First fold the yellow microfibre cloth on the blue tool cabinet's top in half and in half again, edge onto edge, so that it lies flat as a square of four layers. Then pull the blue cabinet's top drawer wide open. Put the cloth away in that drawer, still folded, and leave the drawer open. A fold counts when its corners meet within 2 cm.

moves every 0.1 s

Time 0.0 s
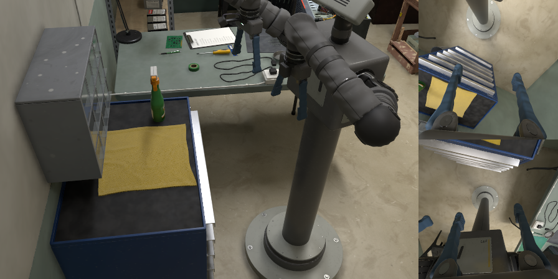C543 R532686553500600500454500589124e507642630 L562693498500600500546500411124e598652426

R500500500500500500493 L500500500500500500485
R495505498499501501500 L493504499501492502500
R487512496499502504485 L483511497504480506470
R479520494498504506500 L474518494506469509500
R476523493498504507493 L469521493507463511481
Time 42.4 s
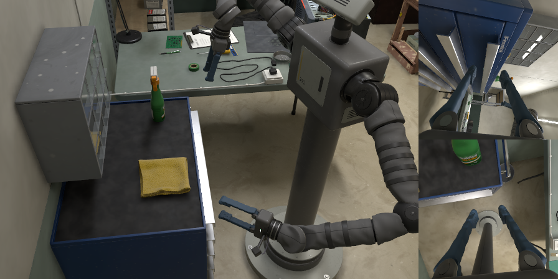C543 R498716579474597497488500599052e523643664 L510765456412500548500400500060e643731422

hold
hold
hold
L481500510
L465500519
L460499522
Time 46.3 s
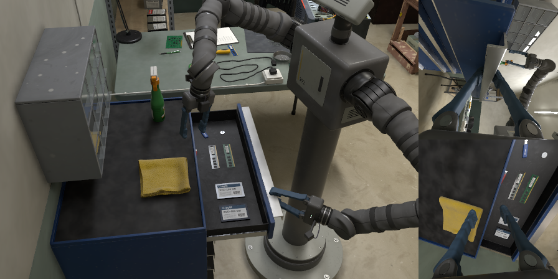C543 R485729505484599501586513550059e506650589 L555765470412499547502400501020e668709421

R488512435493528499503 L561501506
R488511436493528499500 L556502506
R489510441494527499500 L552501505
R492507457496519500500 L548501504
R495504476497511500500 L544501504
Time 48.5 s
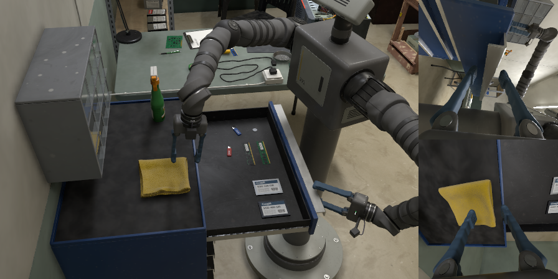C543 R480734481486599498598514513062e514663561 L590765472412501547500400500056e654687414

L538500479
L539500479
L528500485
L514500493501500501500
hold
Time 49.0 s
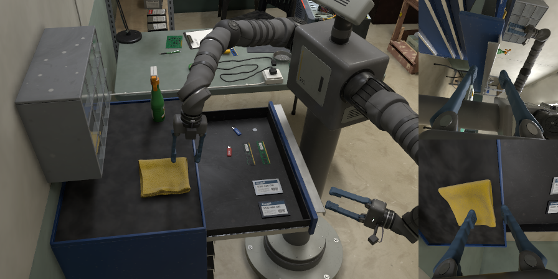C543 R480734481486599498598514513062e514663561 L601765466412501547499400501056e653684414

hold
hold
hold
R492522499500501500500
R484542498
R485551498
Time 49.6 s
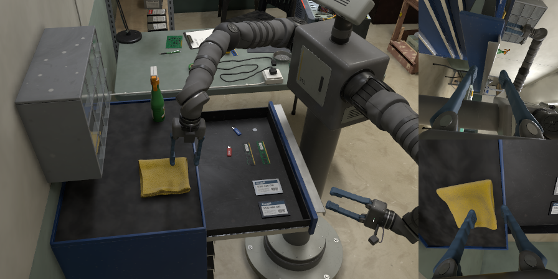C543 R478740480486599498598514512062e514667560 L602765466412500547500400500056e654685414

R491541499500501500500
R498527500
R499518500500500500480
R499511500
R500506500500500500460
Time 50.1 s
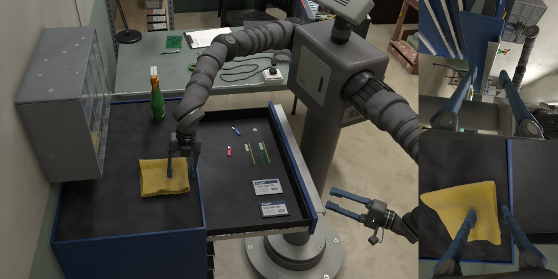C543 R475752480486599499598514512062e513675559 L602765466412500547500400500056e654685414

R500504500
R501505500500500500490
R502504500500500499490
R502504500500500499490
R501503500500500499490
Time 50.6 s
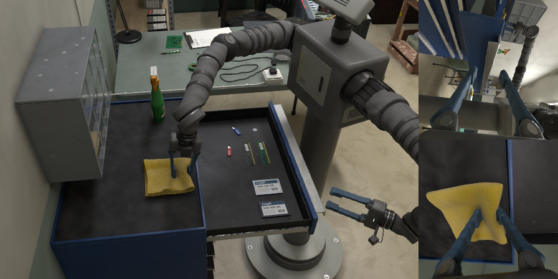C543 R476752480486599498598514511035e513675559 L602765466412500547500400500056e654685414

R499502501500500500490
R501503501500500499490
R501502500500500499490
R500503500500500499490
R500503500501500500490
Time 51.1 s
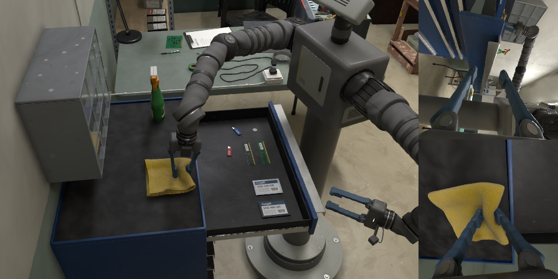C543 R475752480486599498598514511018e512675559 L602765466412500547500400500056e654685414

R501503500501500500491
R501502500501500499493
R501502500500500499493
R501503500500499499494
R501503501500500500495
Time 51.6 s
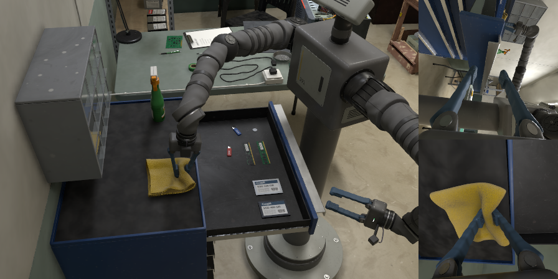C543 R475752480486599498598514511010e513675559 L602765466412500547500400500056e654685414

R501503500500500500495
R501502500500500500494
hold
hold
R501496500
R501487500500500500500
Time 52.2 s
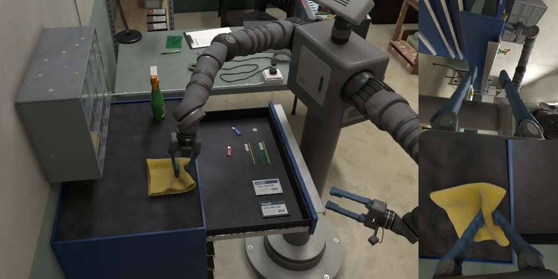C543 R475751480485599498598515512010e513675559 L602765466412500547500400500056e654685414

R502475501499500507500
R504467501498500514500
R504471501498500514500
R503482500
hold
